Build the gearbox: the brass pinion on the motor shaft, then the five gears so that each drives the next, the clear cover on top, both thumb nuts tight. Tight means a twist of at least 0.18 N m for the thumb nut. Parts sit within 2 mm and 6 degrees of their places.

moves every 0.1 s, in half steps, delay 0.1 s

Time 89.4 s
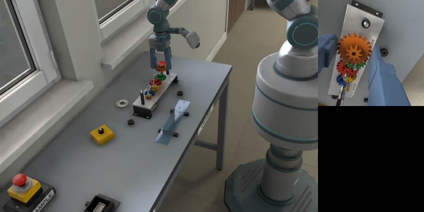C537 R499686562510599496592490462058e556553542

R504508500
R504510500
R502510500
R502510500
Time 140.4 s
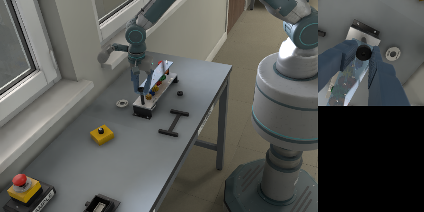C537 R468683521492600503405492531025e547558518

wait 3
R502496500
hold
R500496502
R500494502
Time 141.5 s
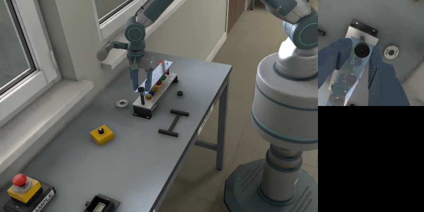C537 R467680521491600503406491532034e548557519

R553482527500480500503
R563490532500458498500
R569498534500438498500
R575502536500428498500
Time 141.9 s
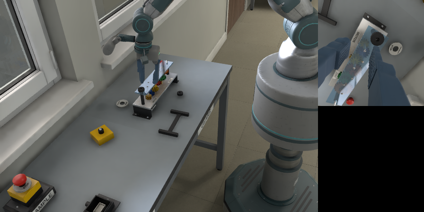C537 R476676525491600501402491516037e555550521

R577506538500424498500
R577510538502422498500
R575520538502422498500
R571528536502422498500
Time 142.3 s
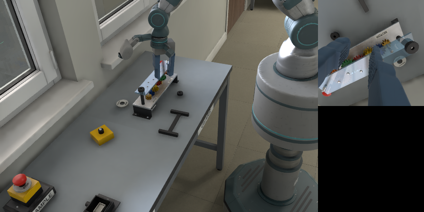C537 R489677532492600498405492470037e562544526

R567538534502422496500
R561548530502422496500
R553560525502424498500
R541570519502424498500
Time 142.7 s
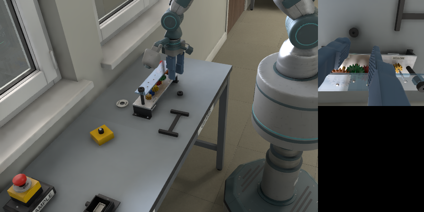C537 R505685540496600495442494419037e563544531

R528570513502426498500
R516568508502434500500
R510556502502450500500
R506544500500470500500
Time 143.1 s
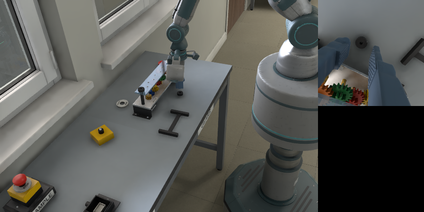C537 R511700543499600495490494401037e555552535

R502526500500486500500
R502510502
hold
hold
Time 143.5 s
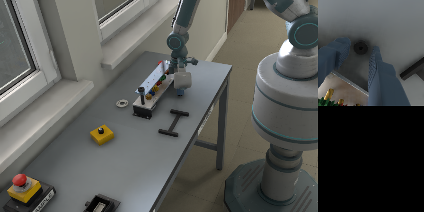C537 R511707543500600495505495400037e551556536

R502500500
R504504502
R504508504
R504510502
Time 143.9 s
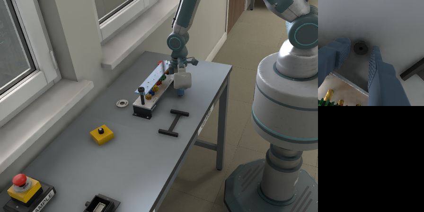C537 R511707543500600495505495400037e550557536

R502510502
R502510502
R502508502
R502508502500500500496
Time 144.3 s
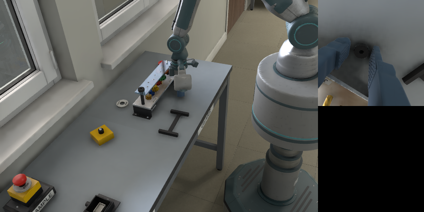C537 R511710543500600495505495400037e549559537

R502508502
R502508502
hold
hold
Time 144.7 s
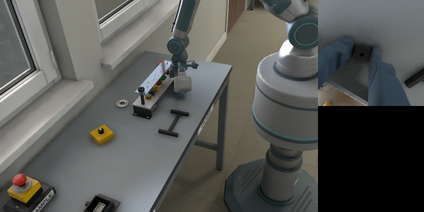C537 R512712544501600495505495400033e548560538

hold
R502500500
hold
hold
R500500502500500502496
R500498504500500502487
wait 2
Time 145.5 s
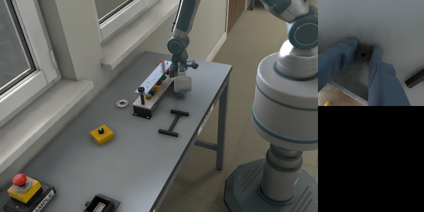C537 R511712544500600495505495400026e548560538

hold
R504498500500500500493
R504498500500500500504
hold
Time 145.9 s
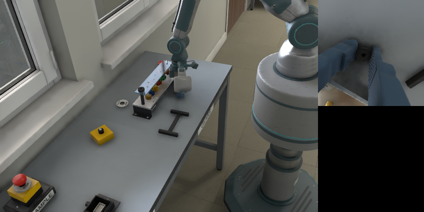C537 R511713544500600495505495400025e548560538

R502498500
hold
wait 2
R502478500500498500500
R502456500500494500500
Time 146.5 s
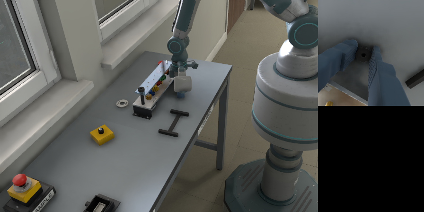C537 R511713544500600495505495400026e548560538

R502438500500472500500
R504430502500446500500
R502426504502430500500
R502426506502424500500
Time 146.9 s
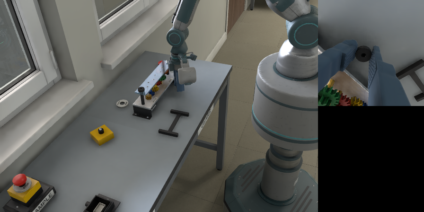C537 R511702544501600495525495403026e554553536

R500428508500420498500
R498428512500420498500
R495430520502420498500
R493434526502420500500
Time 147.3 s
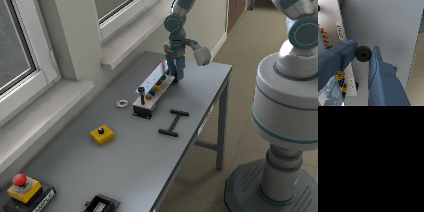C537 R511689546503600496568495427026e563545534

R491450540502420500500
R485466554502420500500
R482482565502420498500
R480492567502418498500
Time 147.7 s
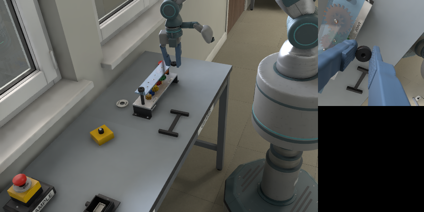C537 R509676554505600499599495484026e568542535

R480498569502418500500
R480500567502420502500
R482502561502428502500
R483506552502438502500
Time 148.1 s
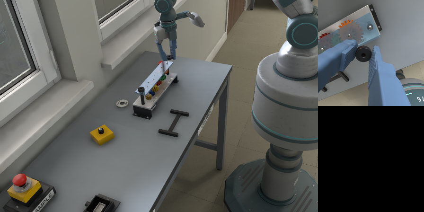C537 R505676566505600501593494536026e565545541

R489516536502458500500
R497522522502476500500
R500514508
hold
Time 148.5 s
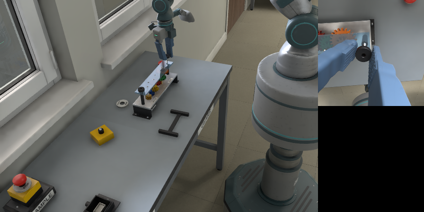C537 R501679576505600504572494569026e562549546

R502496500500500502500
hold
R502498500
hold
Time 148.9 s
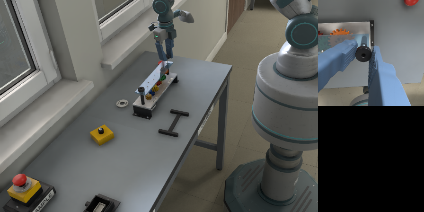C537 R501680577504600504571495570026e562549546

R500502498
R500506500
R500508500
R502508500
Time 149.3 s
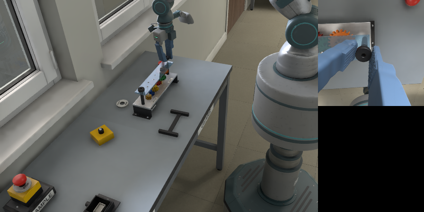C537 R501681577504600504571495570026e561550546

R502508500
R504510500
R502508500
hold
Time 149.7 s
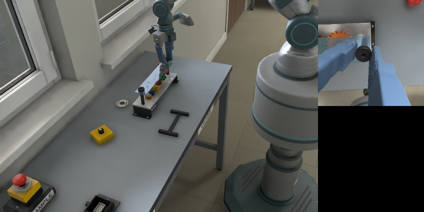C537 R501683577503600504571495570026e560551546

hold
R506500496500548500490
R508500490498594500500
R508500488498616500500
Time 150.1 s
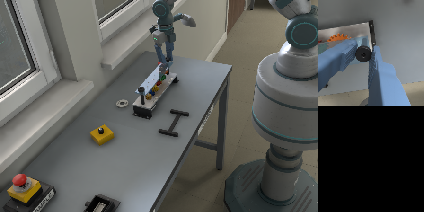C537 R501683576504600503585495553025e560551547

R506500486498618500500
R502500486498620500500
R500500486498618500500
R496500486498618502500
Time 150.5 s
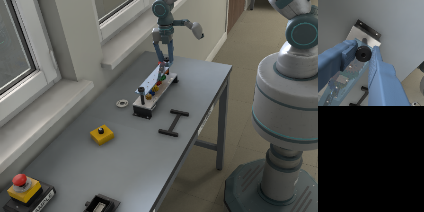C537 R502683574505600500598495482025e560551547

R494500488498618502500
R490498490498620502500
R490498492498618502500
R488498496498618502500
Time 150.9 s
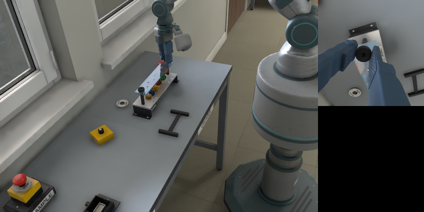C537 R500683571503600496541495409025e560551547

R488498498498618502500
R488498502500618502500
R488498504500618502500
R488498508500618504500
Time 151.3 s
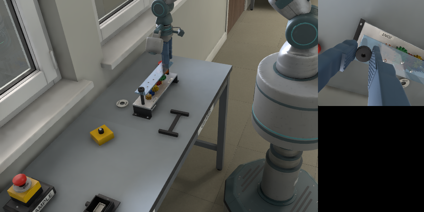C537 R497683571499600495458495410025e560551547

R490498510500616502500
R494498512500616502500
R496498514502616502500
R498498514502618502500
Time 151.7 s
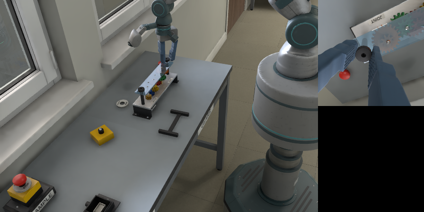C537 R495683573496600498404496473025e560552547

R502498516502618502500
R504498514502616502500
R508498514502616502500
R510498512502618502500
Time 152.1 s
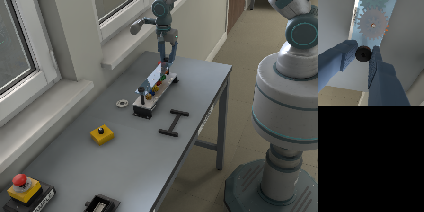C537 R496684576496600502416496554025e560551547

R512498510502618500500
R514498508502616500500
R514498504502608500500
R510498502500570500500
